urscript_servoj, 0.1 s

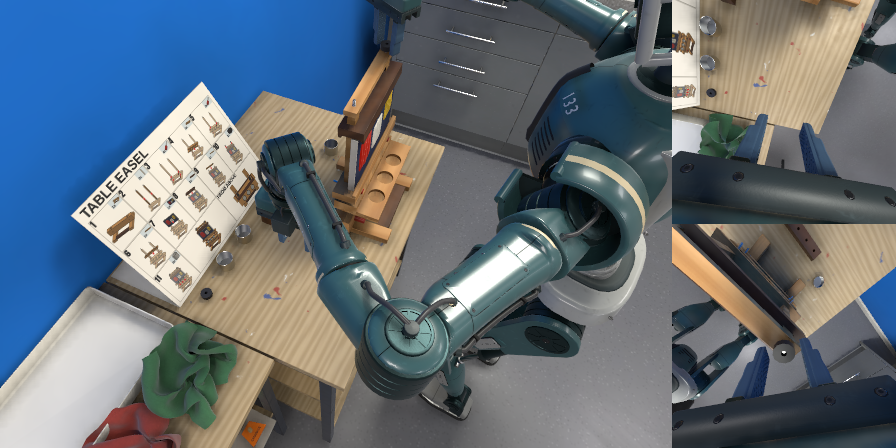R joints 98 7 -68 71 90 -115 -8, 488 -12 401, -1 -1 -100, 96 -28 0, 39. L joints 120 78 -117 110 96 -89 -45, 395 394 259, 0 0 -100, -97 -25 0, 40. Torso joints 421. Base. Camera 89 699 921, 34 -46 -82, -80 -60 1
servoj([1.7056, 0.1237, -1.1833, 1.2332, 1.5676, -2.0113, -0.1467]) # right
rq_move(166) # right
servoj([2.0858, 1.3613, -2.0501, 1.9168, 1.6757, -1.5576, -0.7888]) # left
rq_move(162) # left
set_torso([0.421])
set_base([0.000, 0.000, 0.0000])

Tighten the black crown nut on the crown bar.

servoj([1.7047, 0.1267, -1.1823, 1.2393, 1.5690, -2.0122, -0.1435]) # right
rq_move(179) # right
